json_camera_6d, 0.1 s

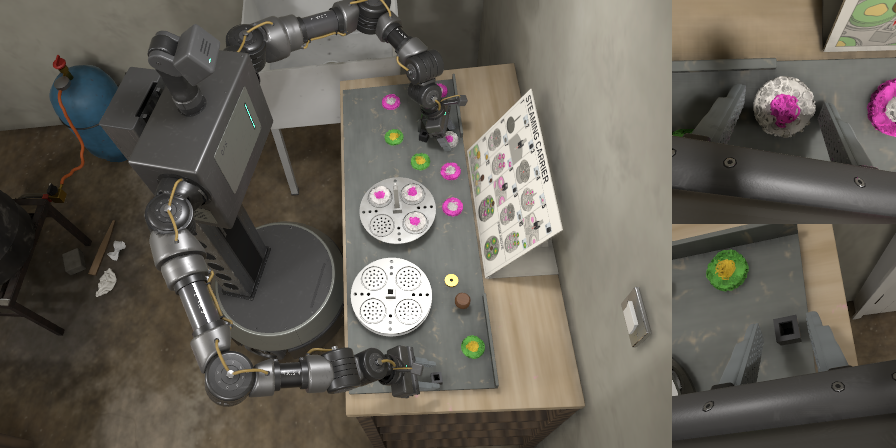R 232 368 1419, 79 23 56, 9 87 -48, 43. L 347 -265 1784, 47 49 73, -24 87 -43, 72. Camera 1506, -14 -47 -87
{"right": {"position": [0.232, 0.368, 1.419], "rotation": [0.602, -0.430, -0.673, 0.086, 0.873, -0.481], "gripper": 0.043}, "left": {"position": [0.347, -0.265, 1.784], "rotation": [0.849, -0.030, -0.527, -0.236, 0.871, -0.430], "gripper": 0.072}}

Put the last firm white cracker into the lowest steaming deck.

{"right": {"position": [0.232, 0.368, 1.419], "rotation": [0.603, -0.430, -0.673, 0.086, 0.873, -0.481], "gripper": 0.043}, "left": {"position": [0.346, -0.266, 1.785], "rotation": [0.849, -0.030, -0.527, -0.236, 0.871, -0.431], "gripper": 0.053}}
